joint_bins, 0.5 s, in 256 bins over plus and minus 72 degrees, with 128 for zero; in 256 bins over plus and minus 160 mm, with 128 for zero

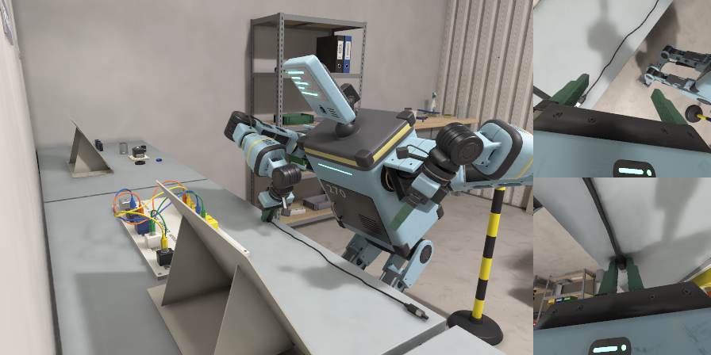R joints 143 9 -111 114 -73 99 7, 380 -104 876, 0 -54 -84, 100 1 -1, 17. L joints 89 116 -36 127 -44 80 -44, 313 393 1035, 20 -43 -88, -90 -43 1, 110. Torso joints 329. Base. Camera 1017 929 1354, -50 -82 -27, -85 52 1

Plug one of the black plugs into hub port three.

135 138 130 135 132 132 124 0 128 128 128 128 128 128 128 255 128 128 128 128
